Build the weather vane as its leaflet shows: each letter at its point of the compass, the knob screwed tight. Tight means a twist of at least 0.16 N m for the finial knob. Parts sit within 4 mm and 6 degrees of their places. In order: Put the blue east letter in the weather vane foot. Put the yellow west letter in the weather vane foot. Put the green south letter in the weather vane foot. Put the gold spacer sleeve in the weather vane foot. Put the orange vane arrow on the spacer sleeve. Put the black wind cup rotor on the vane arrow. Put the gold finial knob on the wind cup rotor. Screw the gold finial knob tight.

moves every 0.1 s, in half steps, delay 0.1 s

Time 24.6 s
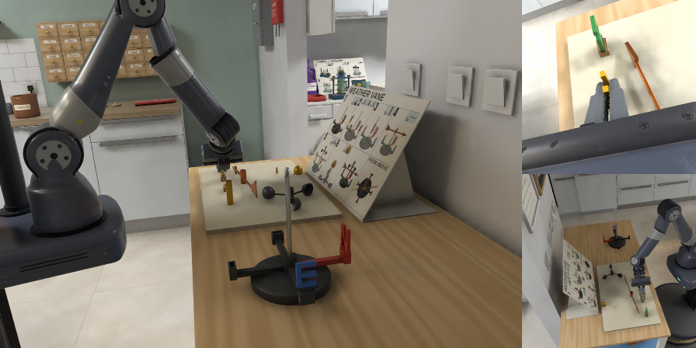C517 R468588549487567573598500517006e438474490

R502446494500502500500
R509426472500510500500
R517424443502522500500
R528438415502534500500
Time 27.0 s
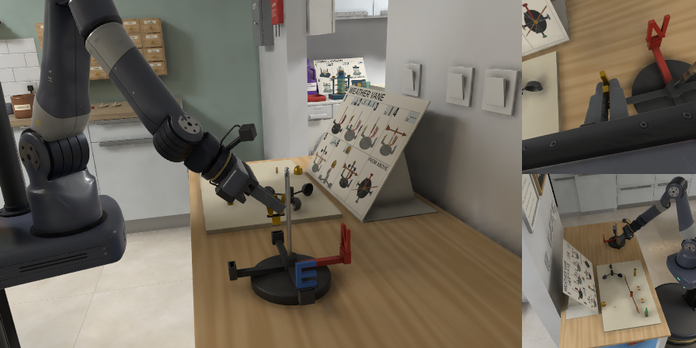C517 R508575432573567512517500401006e423465448

hold
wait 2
R500502502
R500506502500500502500
R500510504
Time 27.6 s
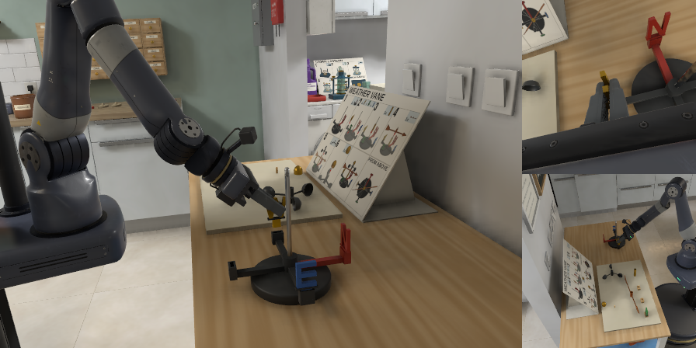C517 R508576432573567512517500401006e424466448

R500510504500500502500
R498510504
R498510502
R500512500
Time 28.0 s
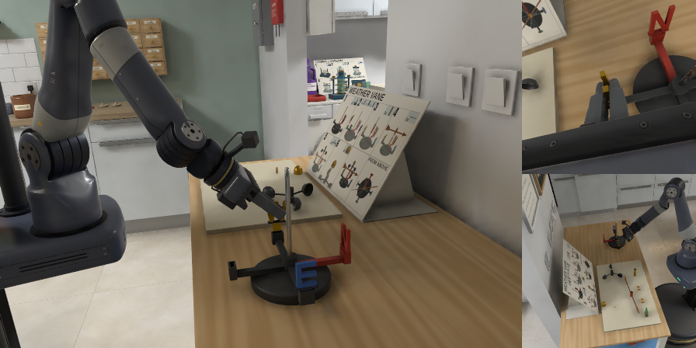C517 R508578433572568512517500401006e425466448

R500512498
R498512498
R498510500
R498510500500502502500
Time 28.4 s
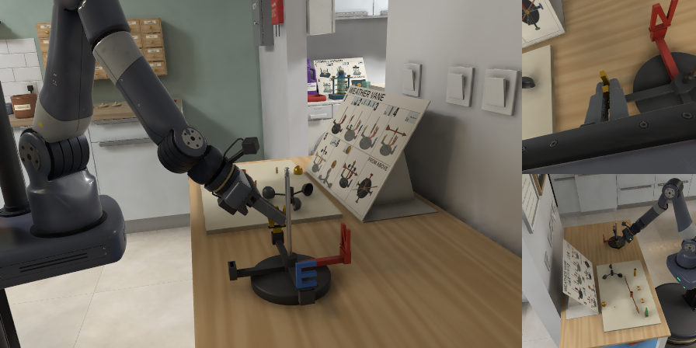C517 R508581433572568513517500401006e428468446

R498510500
R498510500
hold
R498504500500500500514
